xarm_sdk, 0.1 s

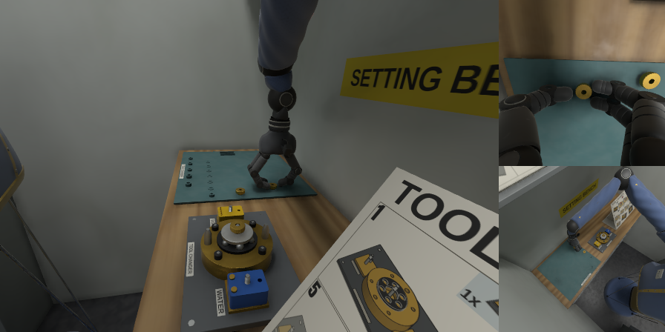R 794 -152 17, 0 0 -100, -94 35 0, 28, tips 0 -26 158, 15 25 160, -15 25 160. Camera 394 -649 328, 49 79 -37, 86 -51 5
arm.set_servo_cartesian([794.4, -152.4, 17.2, 179.9, -0.1, -110.6])
arm.set_gripper_position(159)
arm.move_thumb(0.0, -26.0, 158.1)
arm.move_index(15.2, 25.0, 160.0)
arm.move_middle(-15.2, 25.0, 160.2)

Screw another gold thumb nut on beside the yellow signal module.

arm.set_servo_cartesian([793.4, -153.1, 13.3, 180.0, 0.0, -110.6])
arm.set_gripper_position(157)
arm.move_thumb(0.0, -26.1, 158.1)
arm.move_index(15.2, 25.1, 160.0)
arm.move_middle(-15.2, 24.7, 160.1)
